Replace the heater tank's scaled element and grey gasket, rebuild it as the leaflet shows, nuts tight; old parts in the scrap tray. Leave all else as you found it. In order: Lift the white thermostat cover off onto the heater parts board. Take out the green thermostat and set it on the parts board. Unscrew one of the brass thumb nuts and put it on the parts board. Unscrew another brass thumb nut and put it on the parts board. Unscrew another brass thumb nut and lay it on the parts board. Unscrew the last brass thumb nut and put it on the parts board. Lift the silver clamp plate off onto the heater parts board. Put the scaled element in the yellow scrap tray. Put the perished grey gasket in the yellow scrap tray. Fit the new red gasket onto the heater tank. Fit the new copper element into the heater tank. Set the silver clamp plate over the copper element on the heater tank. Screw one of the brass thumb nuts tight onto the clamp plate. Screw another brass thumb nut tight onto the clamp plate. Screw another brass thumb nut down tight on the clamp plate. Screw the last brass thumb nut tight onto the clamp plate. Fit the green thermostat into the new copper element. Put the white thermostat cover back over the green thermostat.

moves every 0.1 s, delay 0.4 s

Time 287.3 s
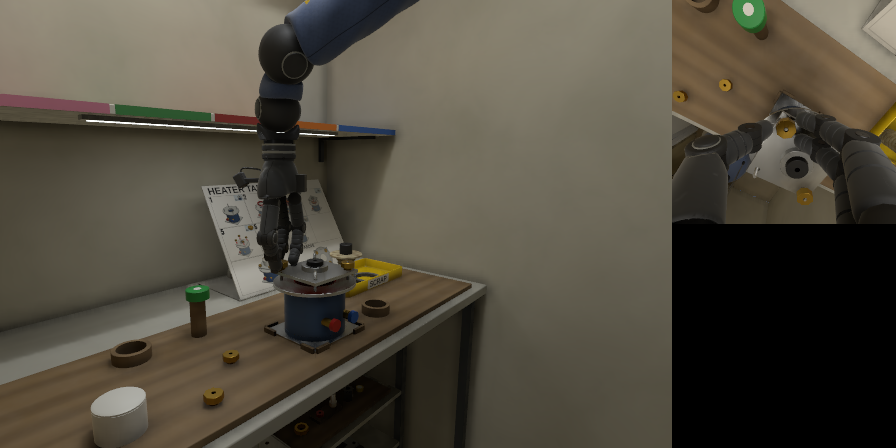C510 R476548429500600500520500598027t500475677i515524678m485524678e571405404

Rt500506500i500495500m500495500
Rt500506500m500495500
Rt500506500i500495500m500495500
Rt500501499i500495500m500495500
Ri500500499m500495500
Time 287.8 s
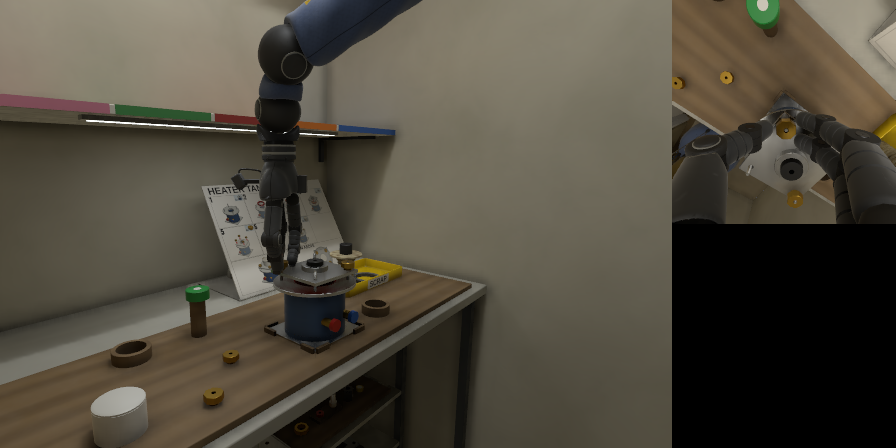C510 R476549429500600501513499599026t500475677i515523678m485524678e570405404

Rt500505498i500498499m500498499
Rt500511497i500496498m500496498
Rt500514496i500492498m500494497
Rt500514495m500492497
R500498499500502500500i500491497
R499498499500520500500t500512495
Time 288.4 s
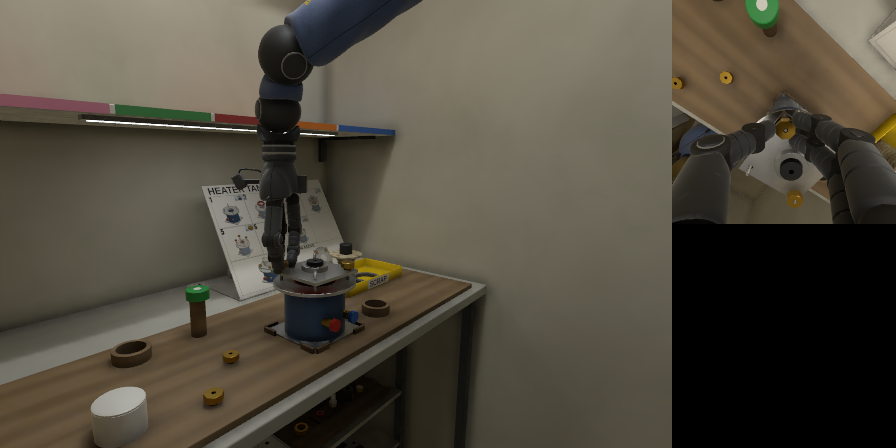C510 R476549429500600500514500599017t500479677i515519678m485517679e570405404

R499498499500542500500
R499498499500552500500
R500498499500553500500
R500498499500553500500
R500498499500553500500
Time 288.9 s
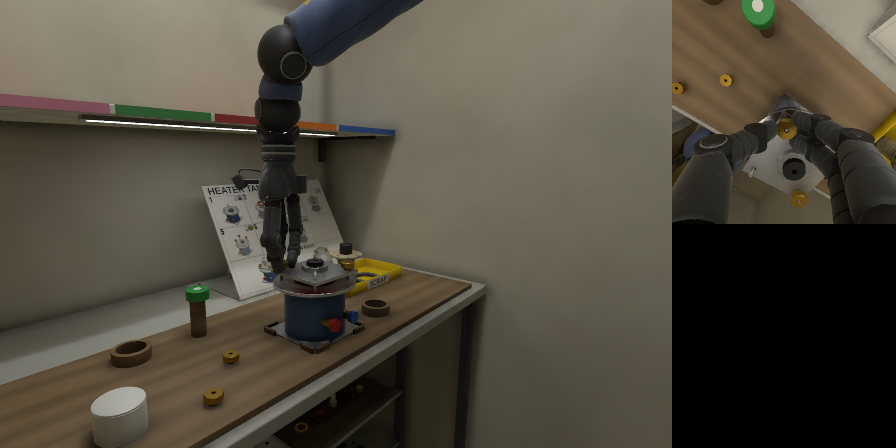C510 R476549428500600500525500597014t500482677i515518678m485518678e571406405

R500498499500552500500
R500498499500552500500
R501498499500552500500
R501498498500550500500e503519507
R501498498500550500500
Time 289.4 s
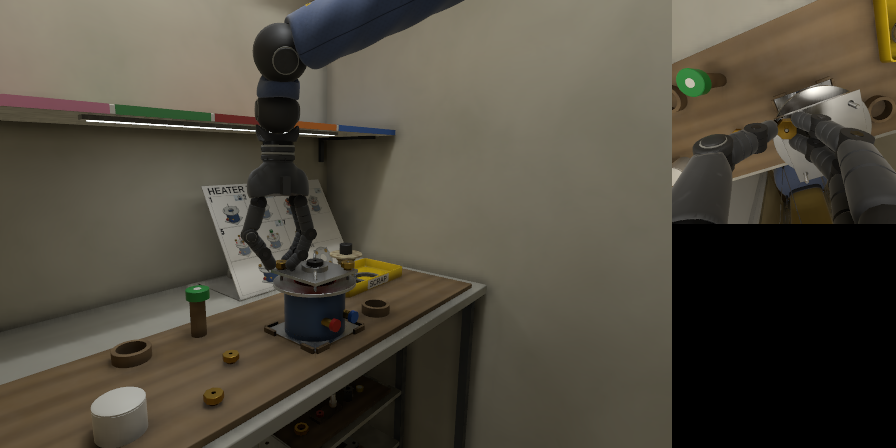C510 R475549429500600500595500532014t500482677i515518678m485517678e576418414

R501498498500550500500
R501498498499550500500
R501498498499551500500e500517504
R501498497500550500500
R501498497500549500500
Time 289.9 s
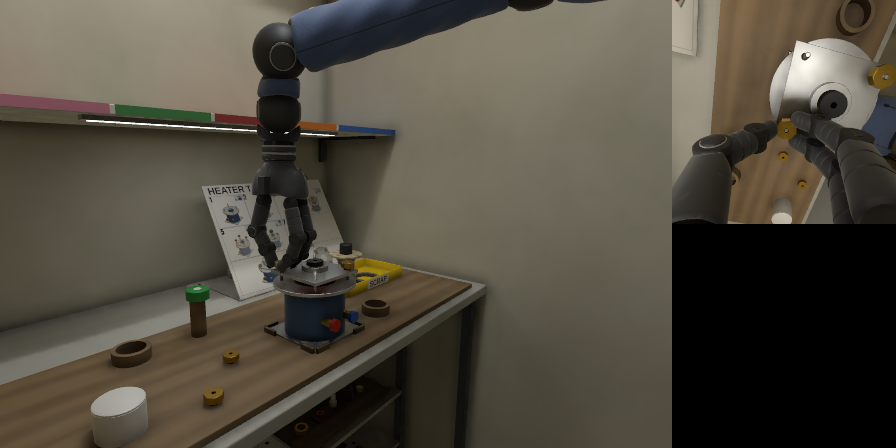C510 R475549430499600501580501440014t500481677i515518678m485517678e580428419

R501498497500549500500
R501498497500549500500e496515501
R500498496500548500500
R500498496499548500500
R500498497499548500500
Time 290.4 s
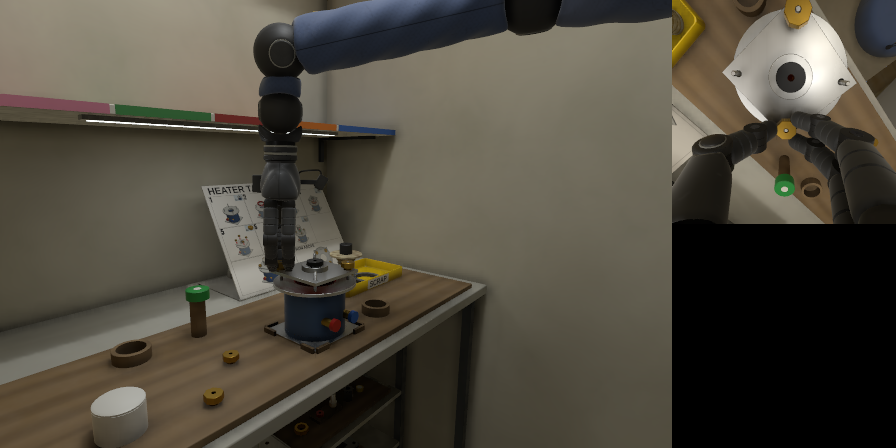C510 R476549430499600501498501400014t500481677i515518678m485517678e582437422

R500498496500549500500e497512500
R500498496500549500500e495510499
R499498496500548500500
R499498496499548500500
R499498497499548500500e497507499
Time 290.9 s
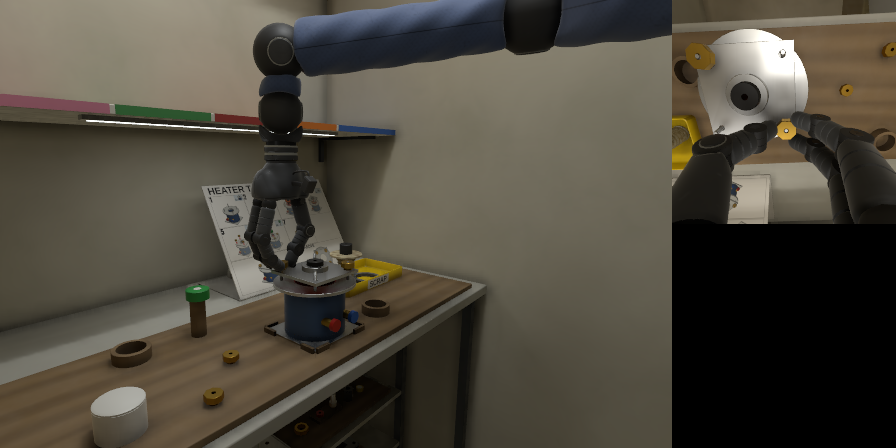C510 R476549430499600501420500441014t500481677i515517678m485517678e583444424

R499498497500547500500e496502498
R499498497500547500500e495503498
R499498497500545500500e498502499
R499498497500530500500
hold
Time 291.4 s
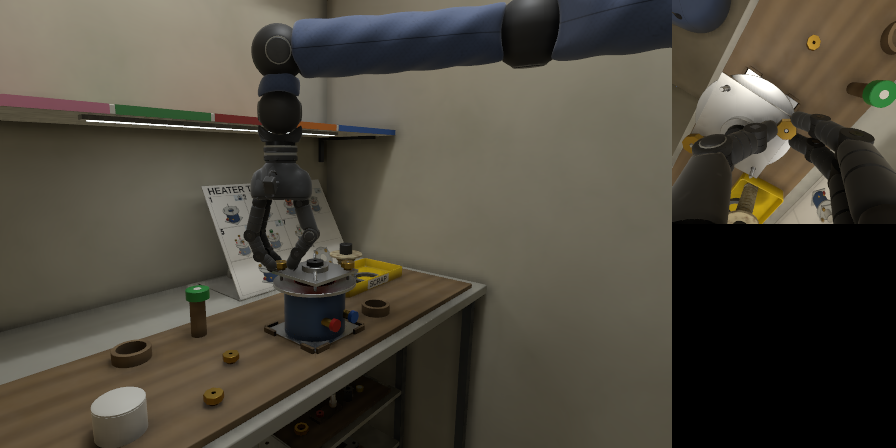C510 R477549429500600500404500527014t500481677i515517678m485517678e582448424

hold
hold
R499497498t500507498i500496499m500495498e497497498
Rt500501500i500499500m500499500e496492497
R499496498501490500500t500499500i500501500m500501500
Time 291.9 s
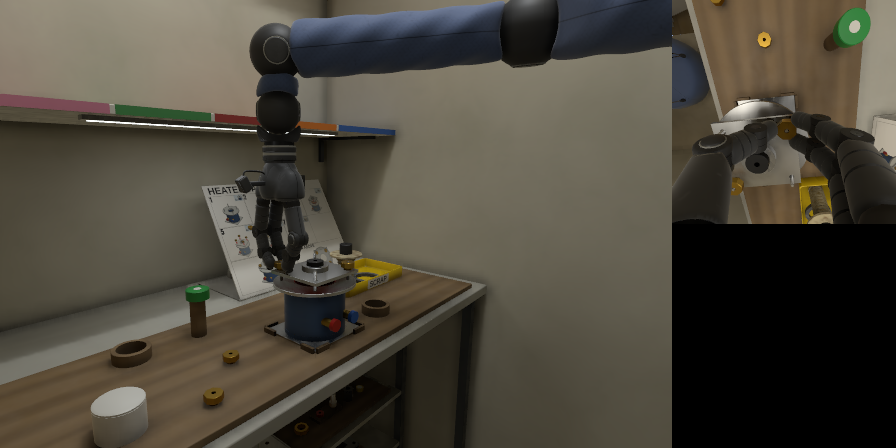C510 R476549429501600500438500579014t500481677i515518678m485517678e582449424

R500495498500479501500t500498500i500503500m500503500
R500496499500466501500t500497499i500504499m500504499
R501497500500457500500t500495499i500506500m500505499
R500498499501452500500t500495499i500503500m500505500e495489496
R500498499501451500500m500503500
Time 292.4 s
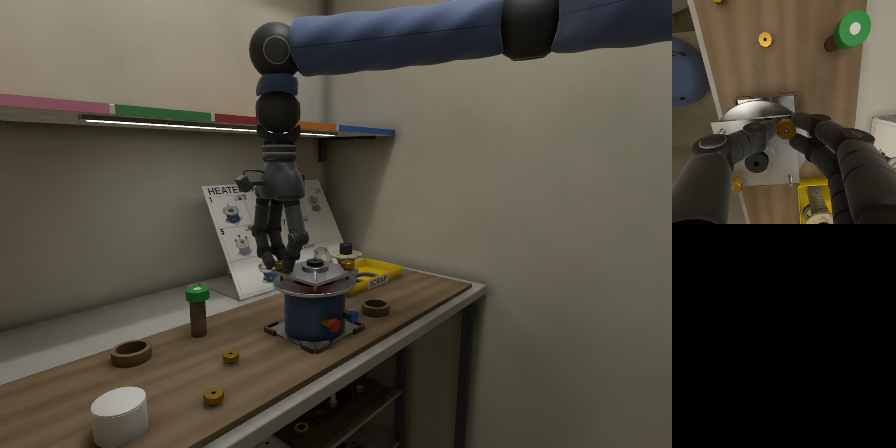C510 R476549429501600501434500575016t500480677i515518678m485518678e582445423

R500498499501451500500t500499500i500501500m500501500
R500498500500451500500e496489496
R500499499500451500500
R500498499500452500500
R500498499500451500500e495489495
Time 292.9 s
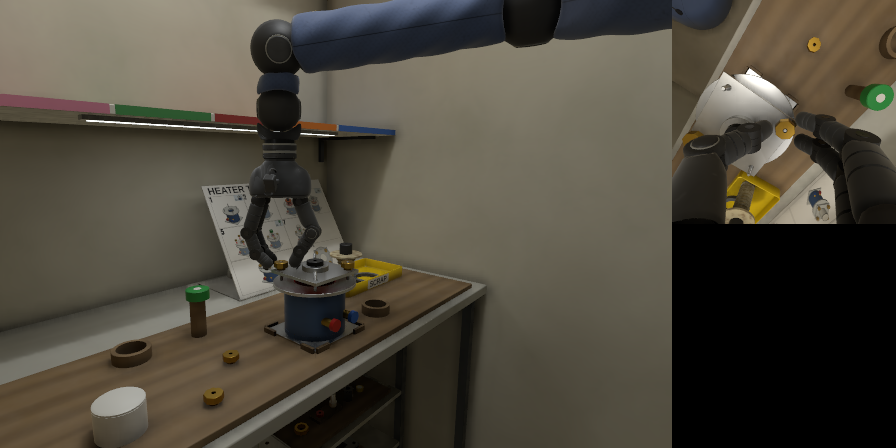C510 R476548429500600501400500507028t500474676i515523678m485524678e582440422

R500498499501450500500
R499498499501449500500
R499499499500449500500e494487493
R499498499500450500500
R500497498500450500500
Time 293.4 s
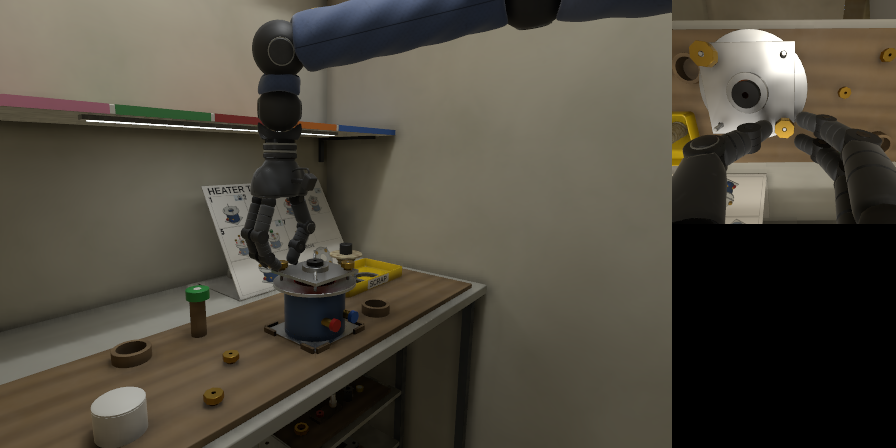C510 R476548429500600501435500424028t500474676i515524678m485524678e581433421

R500498498501450500500e493485491
R499498498501450501500
R499498497500449500500
R500498498500447500500
R500498498500447500500e490485488
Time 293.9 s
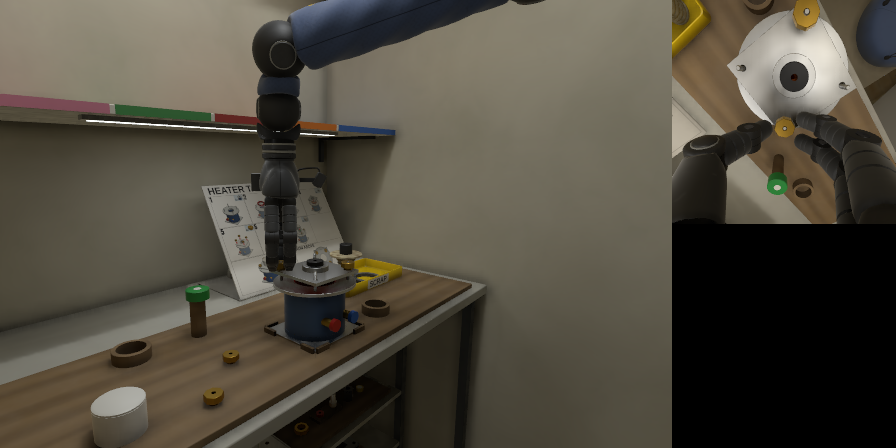C510 R476548430499600500525500403028t500474676i515524678m485524678e579424417

R500498498500448500500
R500498497500447501500e488483485
R501499498500447501500
R501498498500447500500
R501498498501450500500
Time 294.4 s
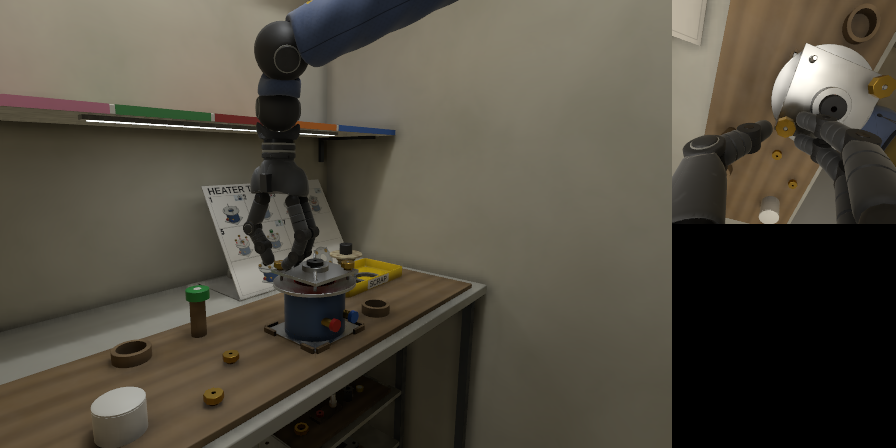C510 R475548429500600500594500466028t500474676i515524678m485524678e575414411

R500498498501451500500e492494491
R501498498500452500500e496502498
R502499499500455500500e499508504
R501501499500461500500e502514509
R501502498500472500500e501515509
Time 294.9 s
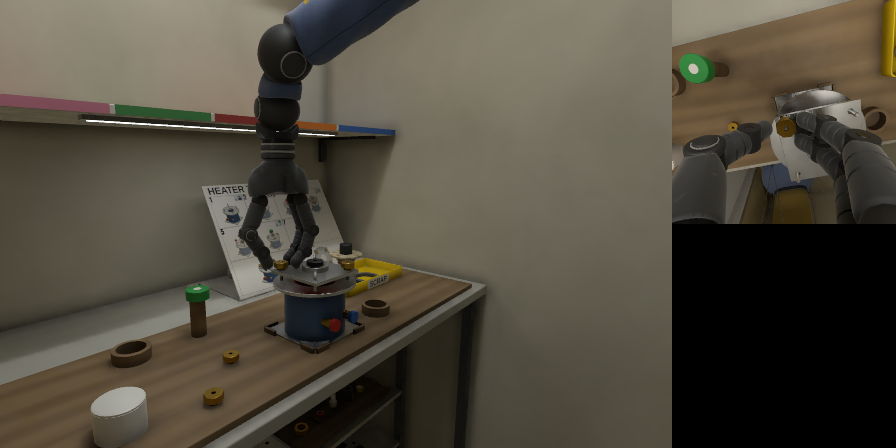C510 R475548429500600500580500560028t500474676i515524678m485524678e570404403

R500501498500487500500
R500498498500497500500
hold
R500498498
hold
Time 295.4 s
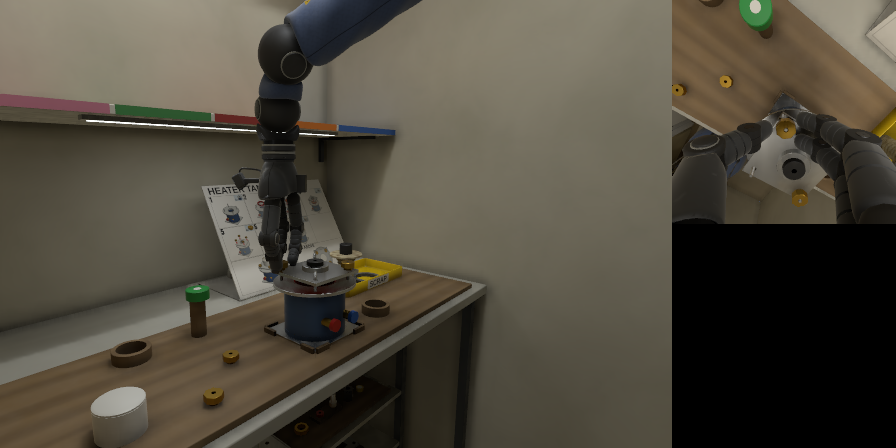C510 R476549429500600500516500599028t500474676i515524678m485524678e571406404

Rt500504500i500497500m500497500
Rt500505500i500496500m500496500
Rm500496500
Rt500505500i500496500m500496500
Rt500505500i500496500m500496500
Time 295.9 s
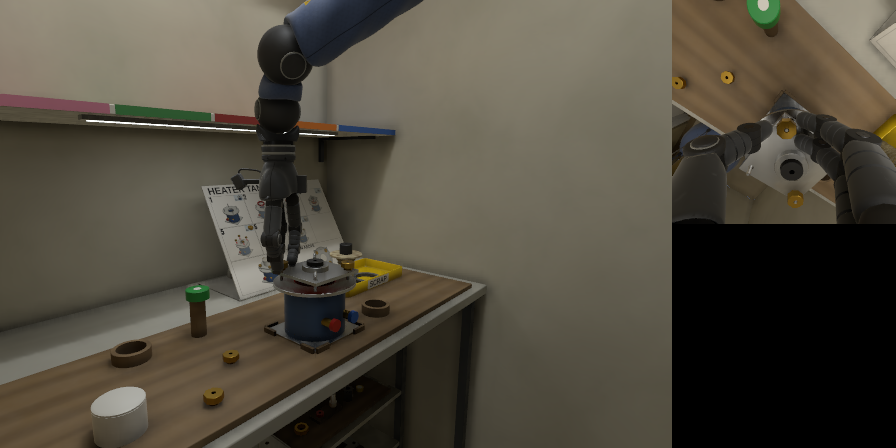C510 R476549429500600500513500599028t500474676i515524678m485524678e571406405

Rt500502500i500496500m500496500
Rt500499500i500501500m500499500
Rt500504498i500497499m500498499
Rt500509497i500495498m500495498
Rt500512495i500492497m500493497
R500498499500504500500t500511496
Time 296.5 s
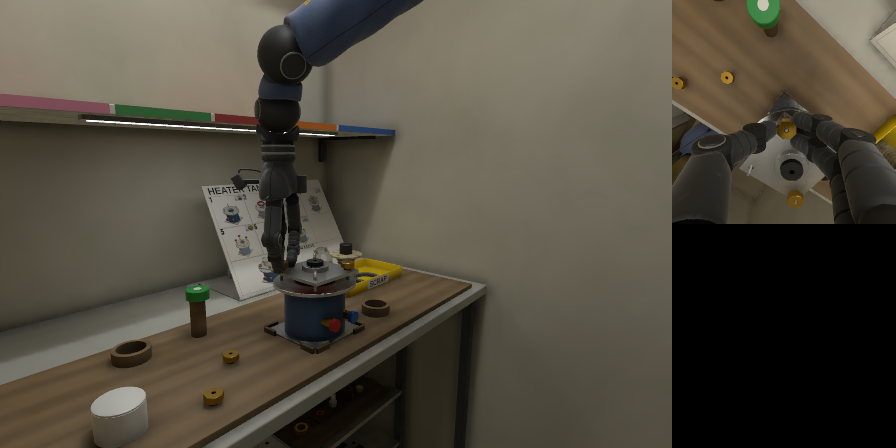C510 R476549429500600500513500599018t500479677i515520678m485519678e571406405

R500498499500522500500m500493498
R500498499500543500500
R500498499500552500500
R500498499500553500500
R500498499500553500500
R500498499500554500500
R501498499500552500500
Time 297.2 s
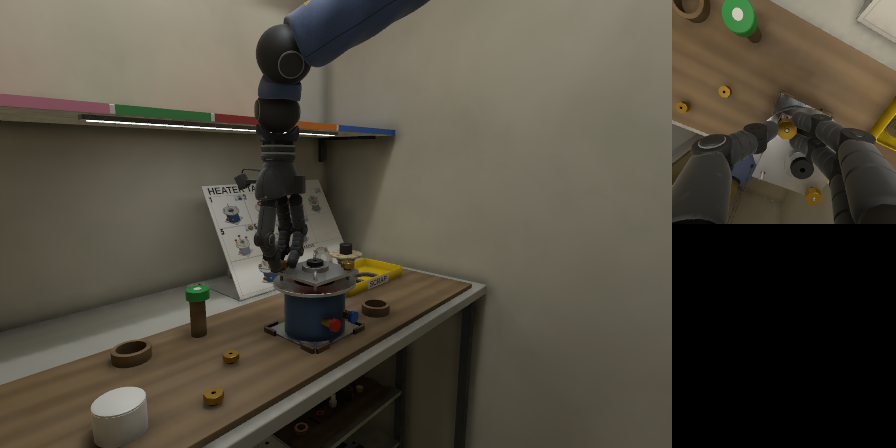C510 R475549428500600500545500589014t500482676i515518677m485518678e573409408

R501498499500551500500e502520508
R501498499500551500500
R501498498500551499500
R501498498499550499500
R501498498499550500500e501520506
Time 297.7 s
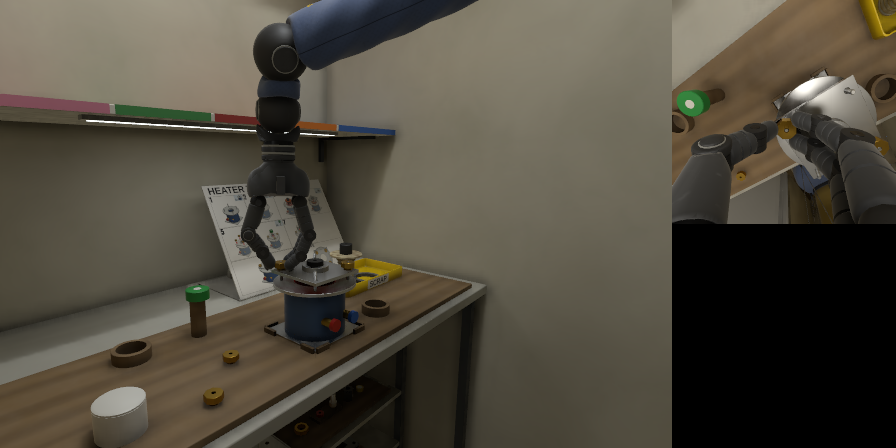C510 R475549429499600500599501511014t500481676i515518677m485518678e578421416

R501498498500550500500
R501498498500550500500
R501498497500551500500e498517503
R501498497499550499500
R501498497499548499500
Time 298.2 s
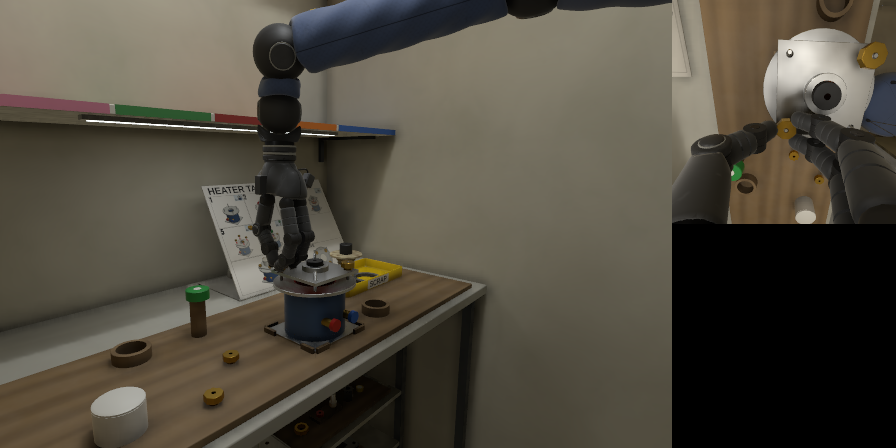C510 R475549430499600500565501424014t500481676i515518677m485517678e581430420

R501498497500548500500
R501498497500548500500e497513501
R500498496499548500500
R500498496500548500500
R500498497500548500500
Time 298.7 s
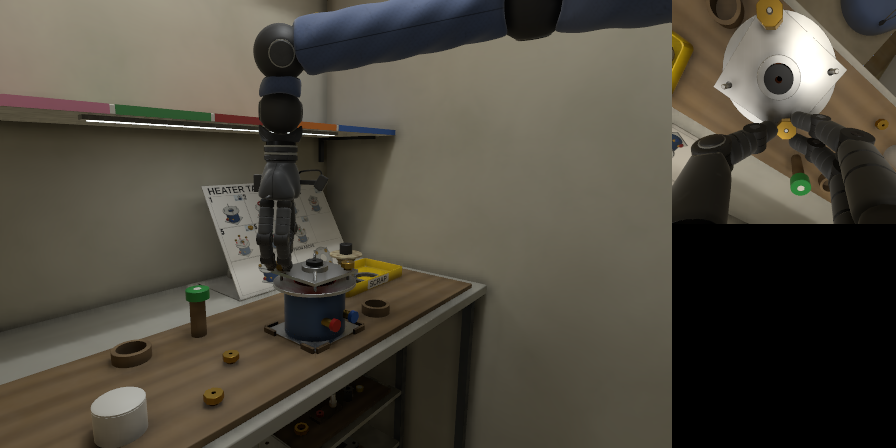C510 R476549430499600500477500403014t500481676i515518677m485517678e582439423

R500498497499549500500e496514500
R499498496499548500500
R499498497500547500500
R499498497500547500500e497506499
R499498497500547500500e496501498
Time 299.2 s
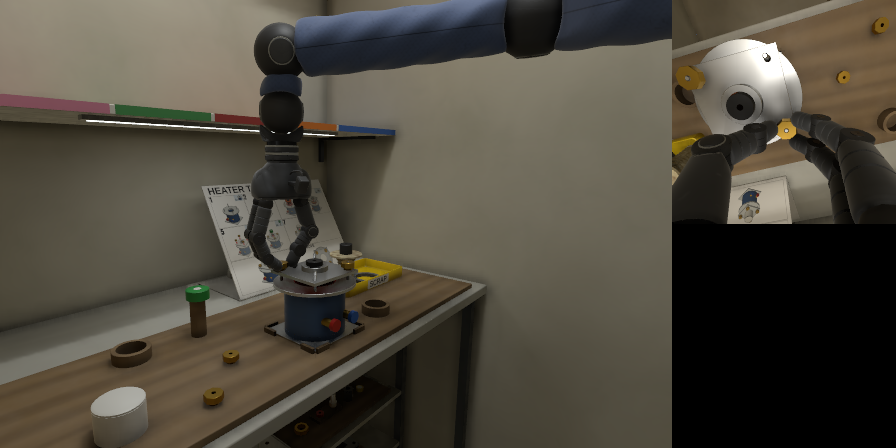C510 R477549430499600501409500459014t500481676i515518677m485517678e583445424

R499498497500547500500e496501498
R499498497499545500500e495503498
R499498498499529500500
R499498498500511500500
hold
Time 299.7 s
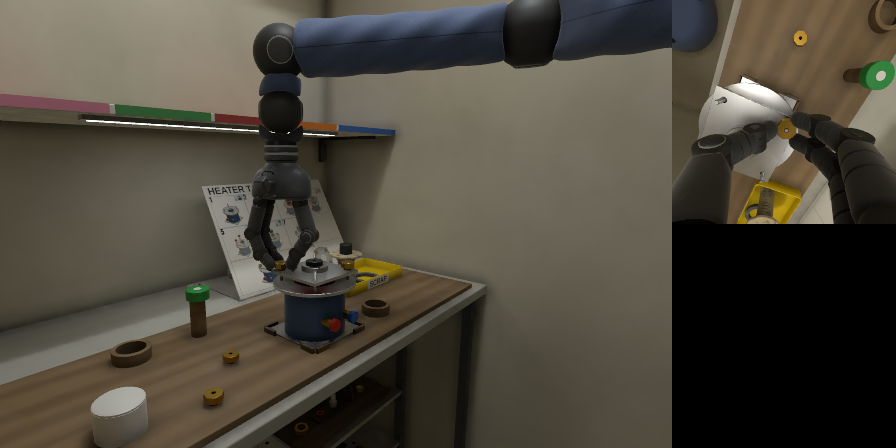C510 R477549429500600501411499545014t500481676i515518677m485517678e583449424

hold
Rt500509497i500495499e497497498
R500497499500498500500t500504499i500498500m500498499e498492498
R500496499500489500500t500499500i500501500m500501500e499490498
R500495499500479500500t500498500i500502500m500502500e498493498
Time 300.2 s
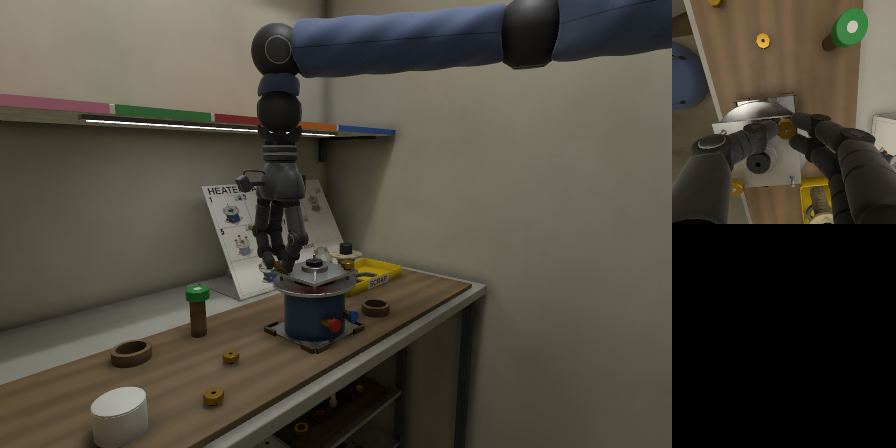C510 R476549429500600500439500579014t500481676i515518677m485517678e583449424

R501496499501467500500t500497499i500503499m500503500
R501497500501457500500t500496500i500504500m500504500
R500498500500452500500t500497500
R500498499500451500500t500498500m500503500e497491497
R500499499500452500500
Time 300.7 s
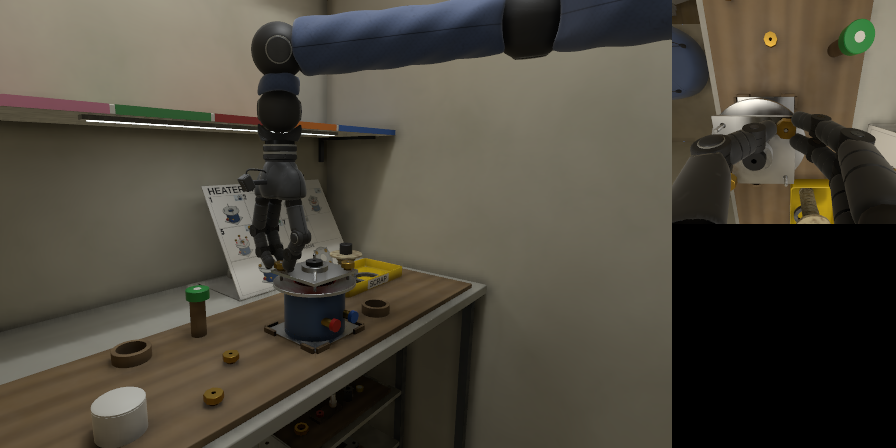C510 R476548429500600500427500569017t500479677i515519678m485519678e582445424

R500498500501452501500t500499500i500501500e497490497
R500498499501452501500
R500498499500451500500t500499500i500501500e495488495
R499498499500451500500
R498498499501450500500
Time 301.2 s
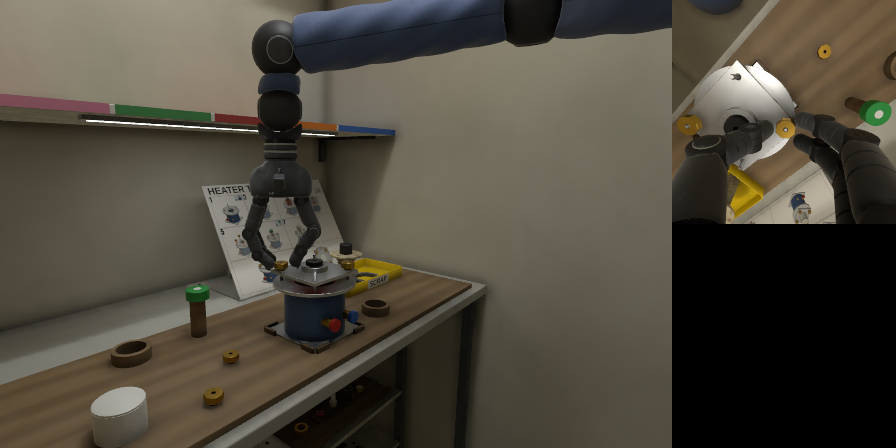C510 R476548429500600500401500489025t500476677i515522678m485523678e582440423

R499499498501449500500e494486493
R500498498501449500500
R500498498500449500500
R499498498500450500500e493487492
R499498499501450501500
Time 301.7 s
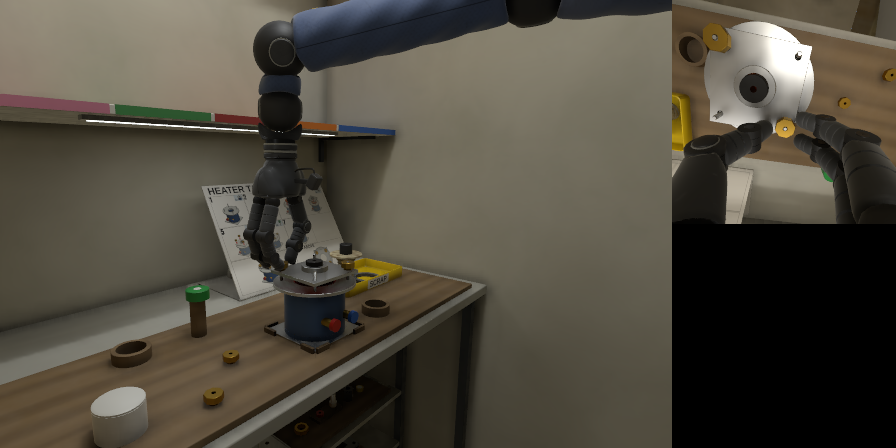C510 R476548430499600500449500414027t500475677i515523678m485524678e581432421

R500497498501450501500
R501499498500449500500e491486490
R500498498500448500500
R500498497501448500500
R500498497501448500500e490484487
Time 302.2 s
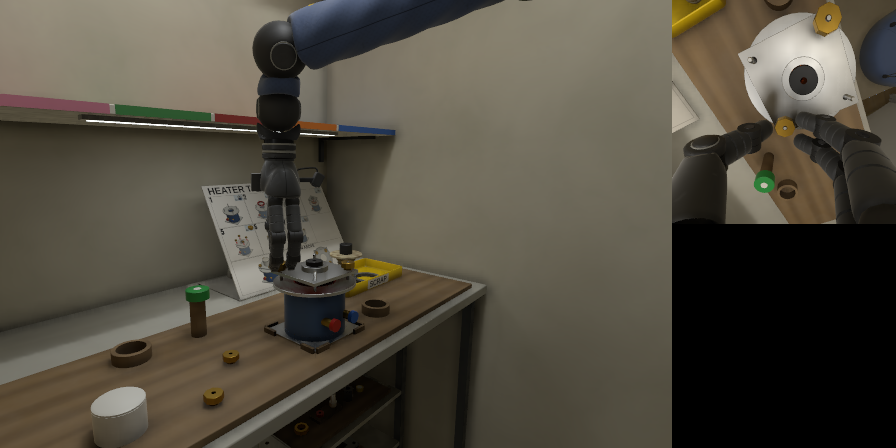C510 R475548430499600500541501409027t500475677i515523678m485524678e578423416

R500498497500447500500
R501498498500446500500
R501499498500446501500e489484484
R501498499500449501500
R501497498501451500500e491493490
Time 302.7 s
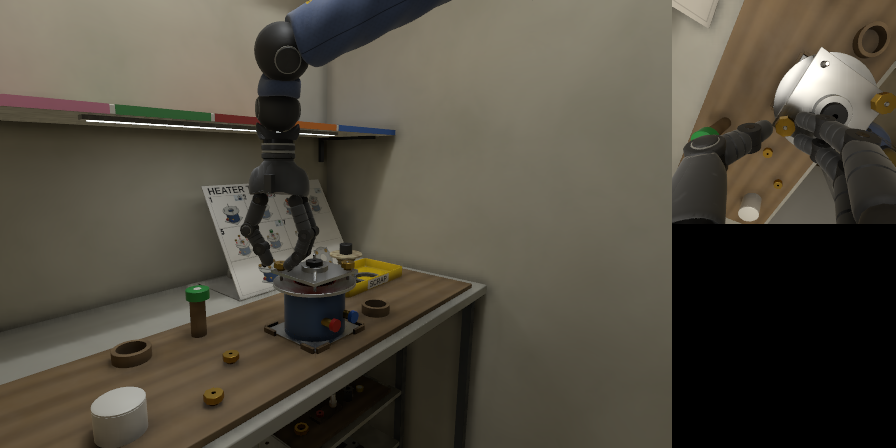C510 R475548429500600500599500484027t500475677i515523678m485524678e574413410

R502499498501456500500e497504501
R501502498500463500500e502513508
R501502499500475500500e502514508
R501500499500490500500
R500498498
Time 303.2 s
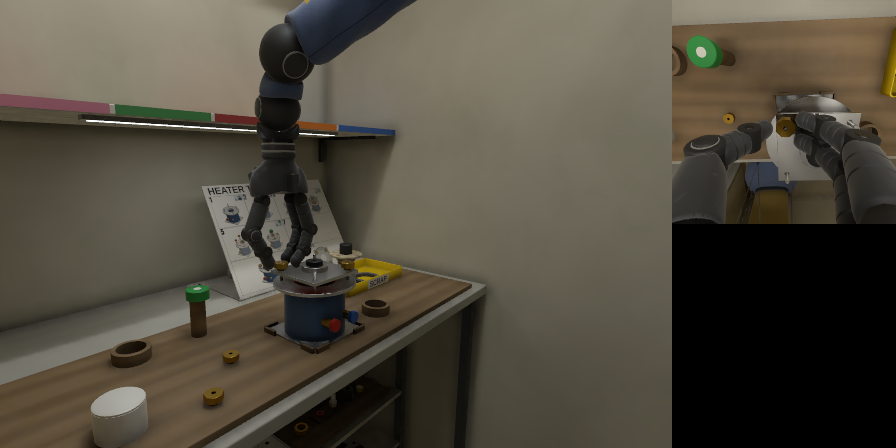C510 R476548429500600500567500574027t500474677i515524678m485524678e570403402

hold
hold
hold
Rt500505500i500496500m500495500
hold
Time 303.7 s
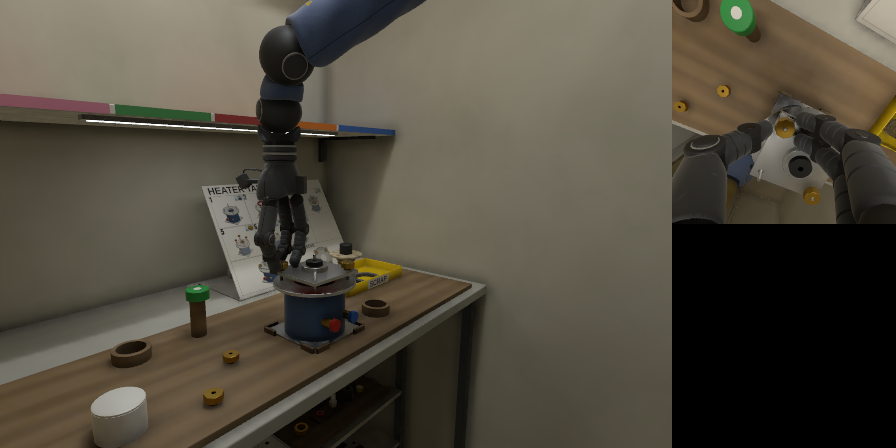C510 R476549429500600500535500594027t500474677i515524678m485524678e571406405

Rt500505500m500495500
Rt500502500i500496500m500495500
Rt500499500i500501500m500495500
Rt500499500m500499500
Rt500508497i500495498m500495498
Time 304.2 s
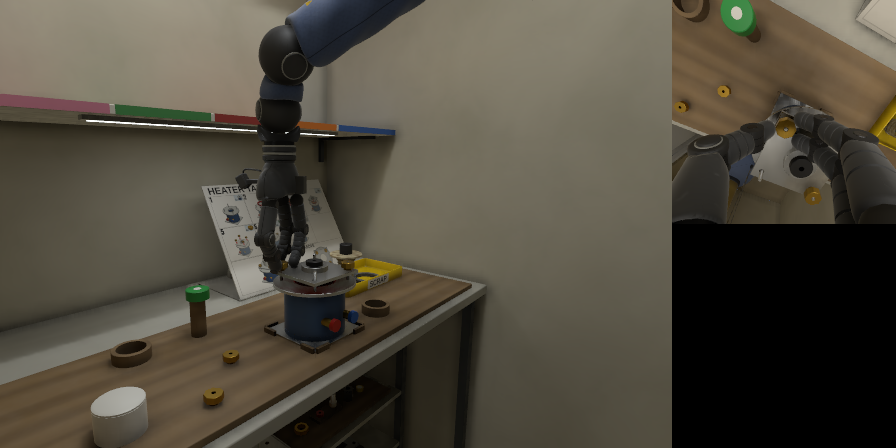C510 R476549429500600500536500593020t500478677i515521678m485520678e571406405

Rt500518493i500487496m500489495
R499499498500505500500t500516494i500488496e500511506
R499499499500522500500t500513495e509530520
R499499500500537500500t500515494i500487496m500489496e514544528
R499499500500543500500t500517493i500484495m500487495
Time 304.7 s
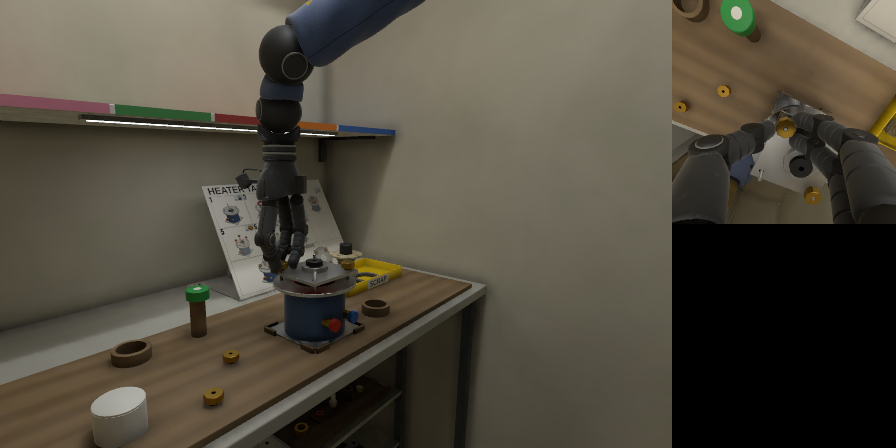C510 R476549429500600500536500593017t500479676i515520678m485517678e571406405

R499499500500544500500t500520491i500482493m500486494
R499499500500544500500t500523489i500481492m500485493
R499499500500545500500t500524488i500479492m500484493
R500498500500544500500
R500499501500544500500m500486495
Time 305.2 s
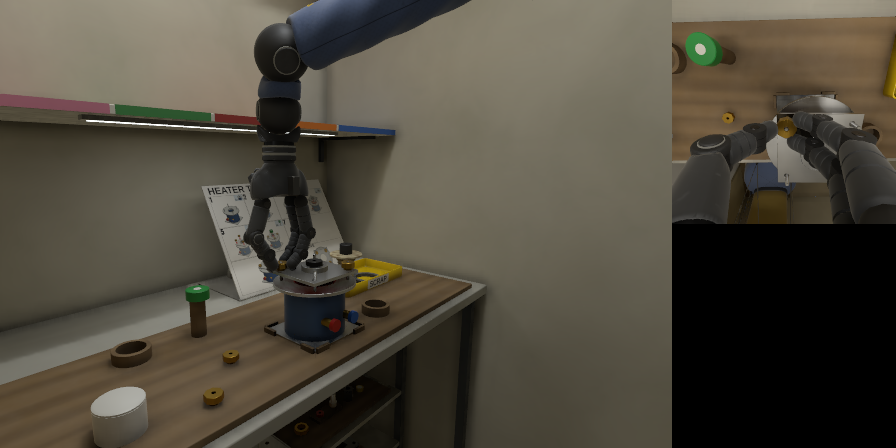C510 R476549428499600500578500562014t500481676i515520678m485515677e576418414

R501499501499544500500m500487495
R501498500499544500500
R501499500500545500500e500516504
R502499500500544500500
R502498500500544500500
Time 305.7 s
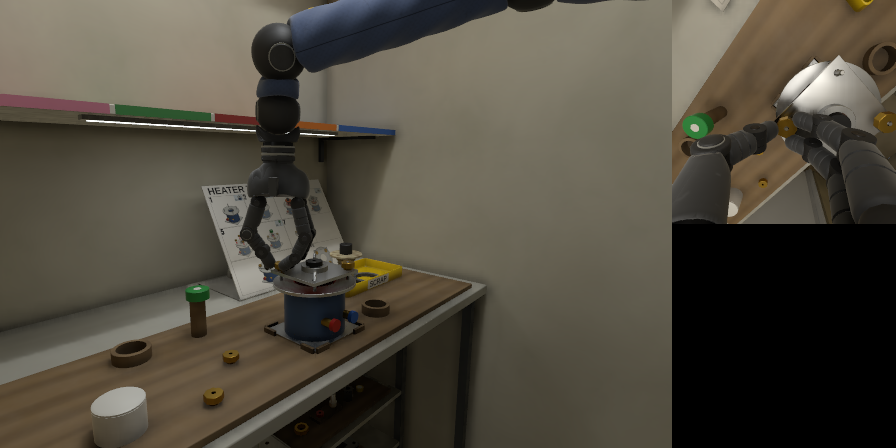C510 R475549429499600500599501485012t500482676i515520677m485512676e579427418

R503499500500543500500
R503499499500543499500e497504499
R503499499499542499500e497499498
R503499498500542500500
R503499498500541500500e497502499
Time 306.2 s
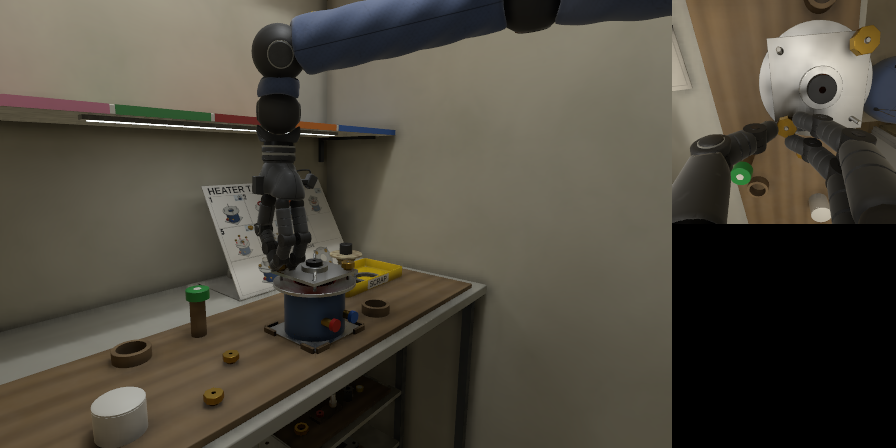C510 R475549430498600500556501417012t500482676i515520678m485512676e581435421

R503499498500542500500i500479491m500489495
R503499497500543500500e497506500
R503499497499543500500e497506500
R502499496499542499500e496498497
R502498496500542499500e495499497
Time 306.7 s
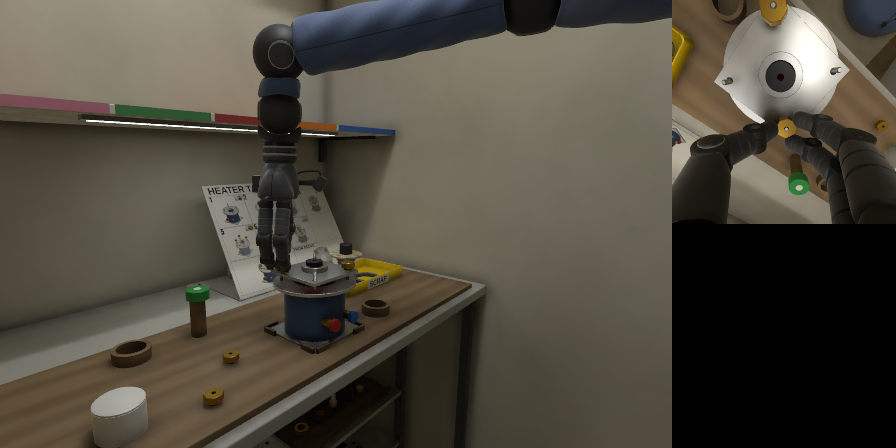C510 R475549430499600501481500402012t500482676i515520678m485512676e582436422

R502498495500543500500e497506500
R501499495500543500500e498502499
R501499495500542500500e495502498
R500498497499542500500m500484494e495505499
R499499498499542500500i500484493m500481493e495502498
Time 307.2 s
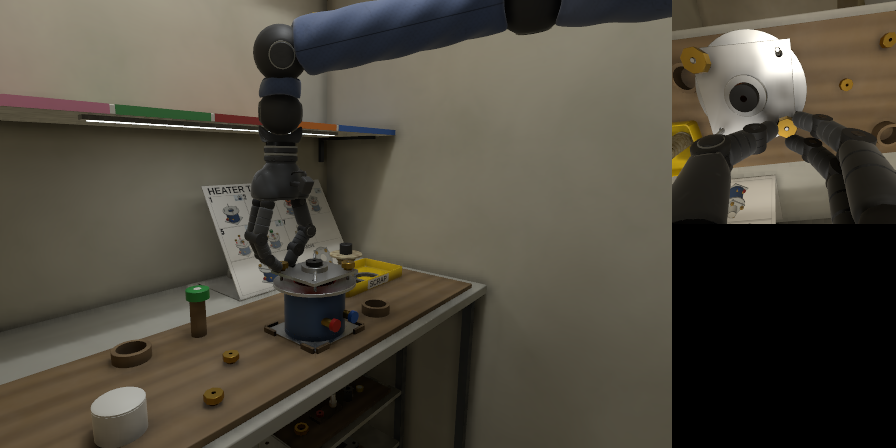C510 R476549430499600501416500446012t500482675i515519677m485512676e582435422

R500499499500500500500e497503499
Rt500524489i500489495m500477491
Ri500493497m500476490
hold
hold
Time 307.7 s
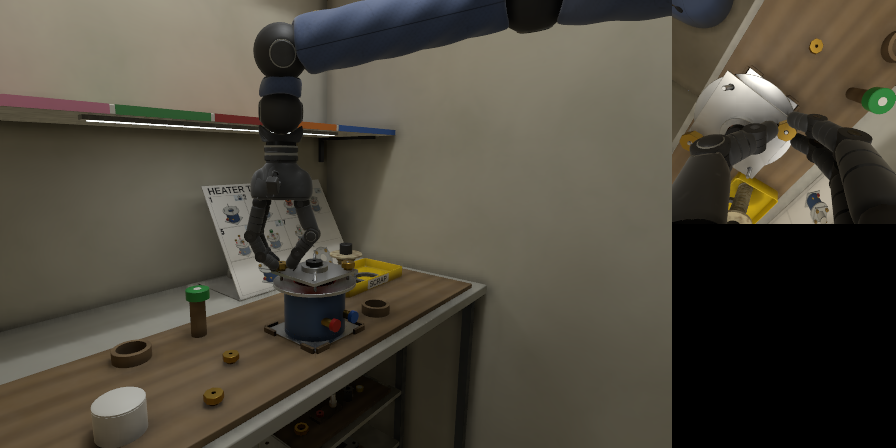C510 R476549429499600501401499513011t500481675i515511675m485519678e582435422

R500499499500500500500
hold
R500499499i500494498m500475490
hold
hold
R500498498500500500500
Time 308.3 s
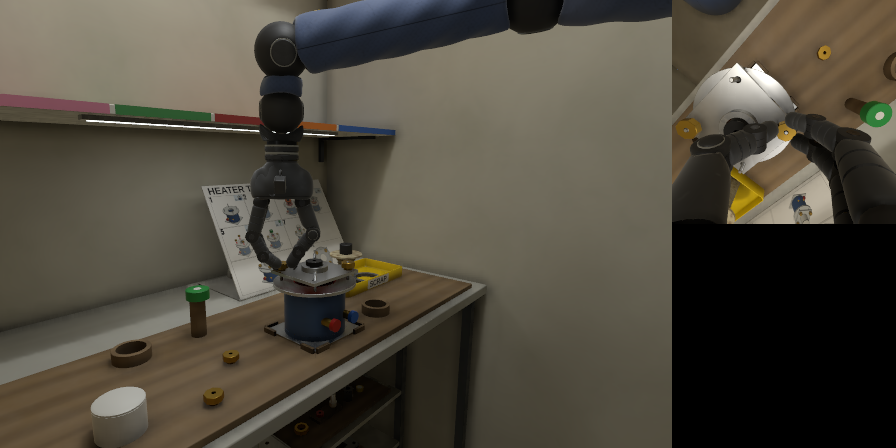C510 R477549429499600500400499499011t500482675i515510674m485520678e582436422

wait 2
Ri500495498m500473488
R500500499t500515494i500497499m500482493
R500501500501499500500t500503499i500499500m500495499e496500498
R500501502t500499500i500501500m500501500e496496497
Rt500497500i500503500m500502500
Rt500497500i500505501m500503500
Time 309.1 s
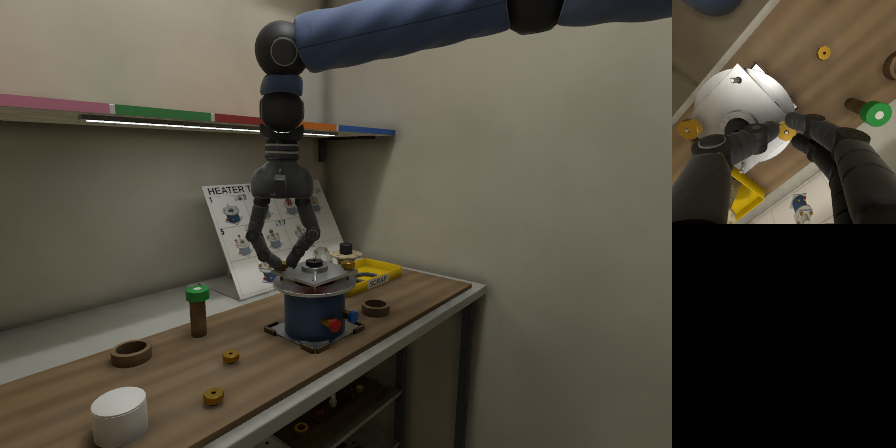C510 R477548428499600500400499499010t500483675i515510674m485520679e582435422

Rt500495500i500509501m500505499
Rt500492500i500515503m500505499
Rt500492501i500518505
Rt500496501i500517505m500501500
Ri500508503
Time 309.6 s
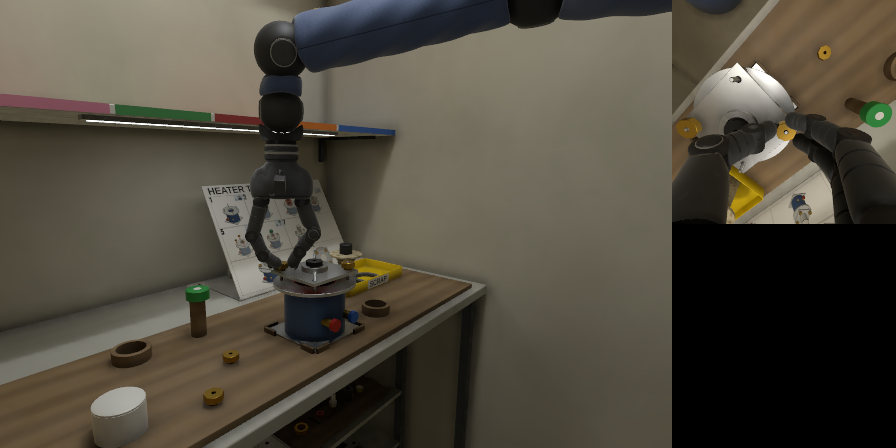C510 R477549429499600501400499498015t500479676i515510674m485523679e582434421

R501499498t500496502i500500501
Ri500496499e496499498
R501497498t500495502
R501489498e498493497
R500481495500496500500t500495501
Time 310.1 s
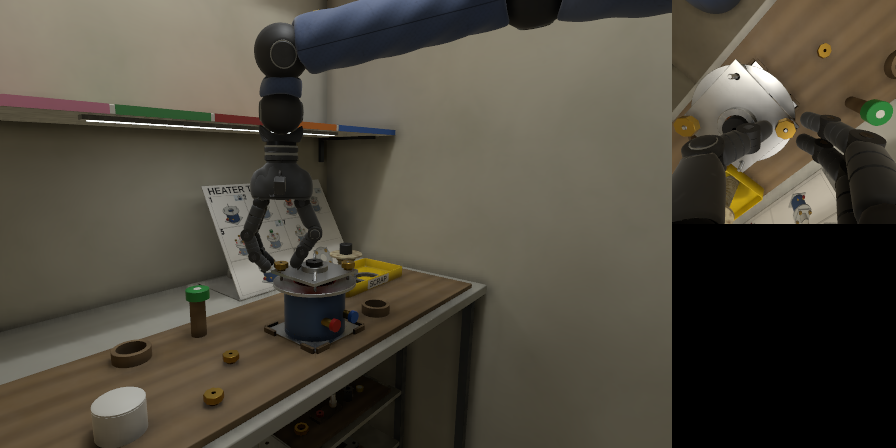C510 R476549429499600501400499498032t500474676i515530679m485527678e582434421

R496476483500483500500t500498500
R492477470500471500500t500501499
R488486458501463500500t500502499e483483486
R485495451501458500500e478485483
R485499448500457499500t500501500e476489482
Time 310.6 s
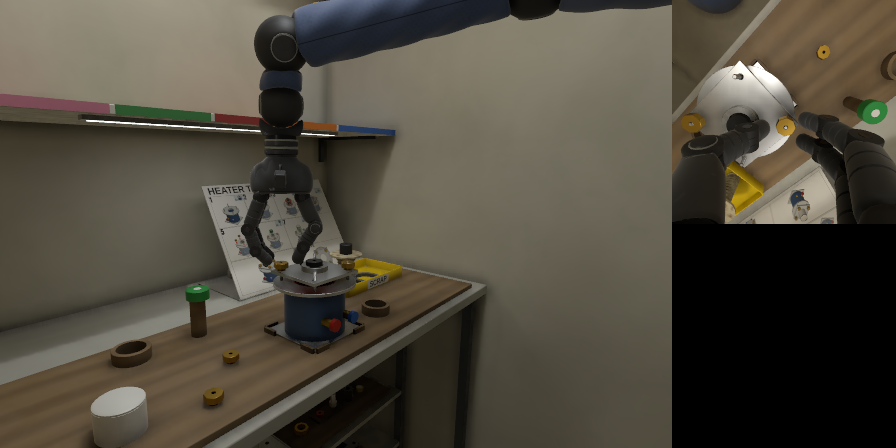C510 R476545429499600501400499496034t500470678i515527678m485527678e582429420

R485499448500457500500e477490482
R486499450500458500500e478496484
R486501449500458500500e476497482
R485507451500457500500
R486516455500457500500
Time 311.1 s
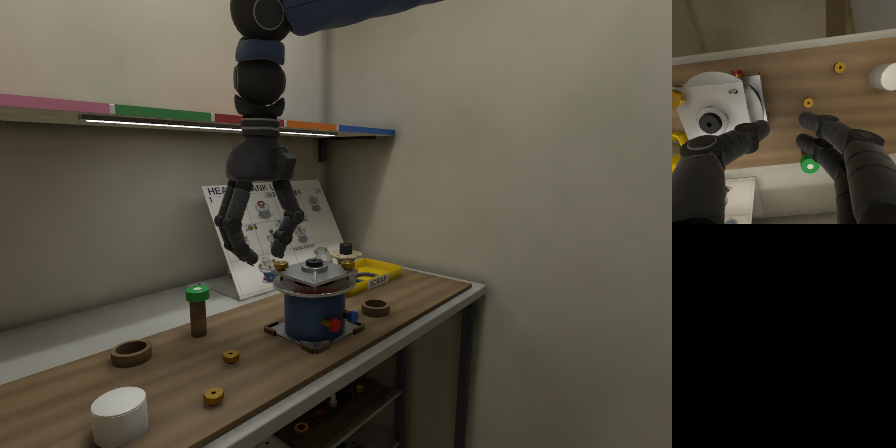C510 R470539407499600501426500433033t500471677i515527678m485527678e574419413

R490529465500458500500
R493540475500457500500e477513486
R496545486499459500500e480514488
R498544491499462501500
R499537496500470501500e489522498
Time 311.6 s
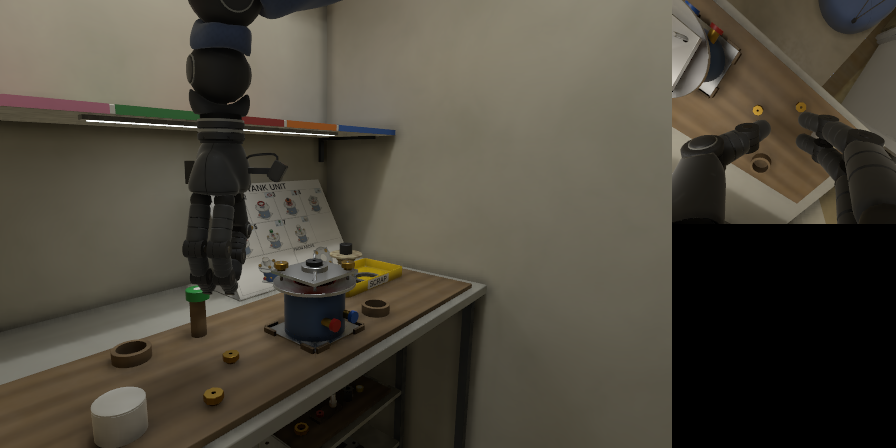C510 R462543381499600501497501400033t500472677i515527678m485527678e561416402

R500528498500478501500e492520500
R501519498500488501500e495516501
R501511499
R500505499
hold
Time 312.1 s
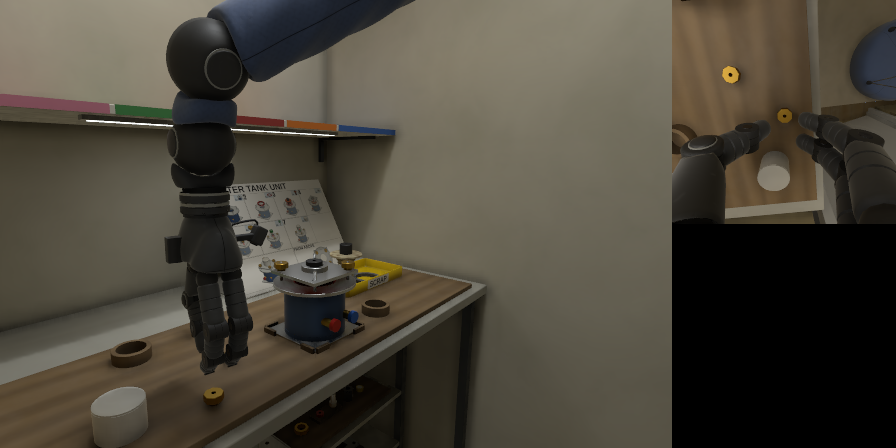C510 R459566374500600500564500423033t500472677i515527678m485527678e551423396

hold
R500504498e497511501
R500510498e496518502
R500512499e497522504
R499510499501500500500e498520504
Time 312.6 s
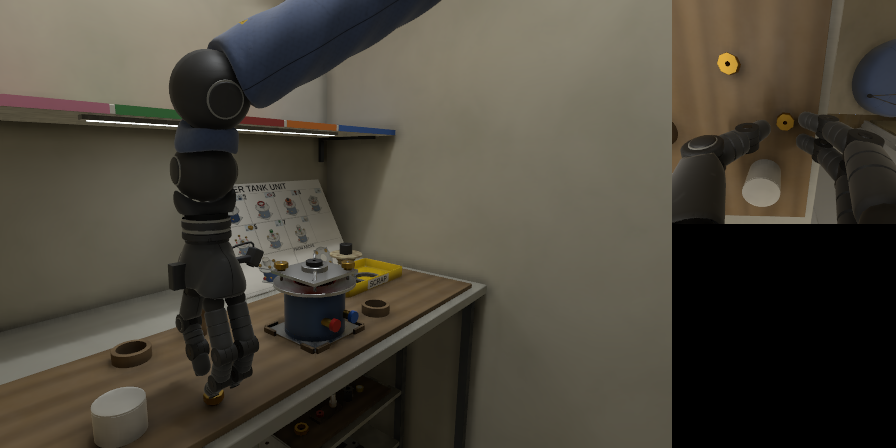C510 R459572374499600500572501431033t500472677i515527678m485527678e550427397

R500507499
R500505498
hold
hold
hold
